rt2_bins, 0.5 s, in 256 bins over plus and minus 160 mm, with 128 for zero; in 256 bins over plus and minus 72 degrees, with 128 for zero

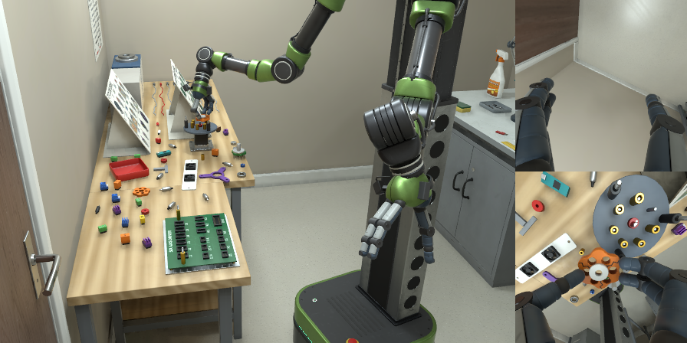R 452 -584 963, -3 -2 -100, -75 -66 3, 42, tips 0 -29 128, 12 30 131, -12 30 131. L 532 685 1125, 33 34 -88, -94 6 -33, 126, tips 0 75 145, 12 -74 147, -12 -74 147. Base. Camera 1101 1258 1654, -40 -81 -43, -90 44 1

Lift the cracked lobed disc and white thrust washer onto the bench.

0 134 159 121 128 128 110 200 128 128 128 128 128 128 128 128 128 128 128 128 128 128 128 0 128 128 128 128 128 128 128 128 128 128 128 128
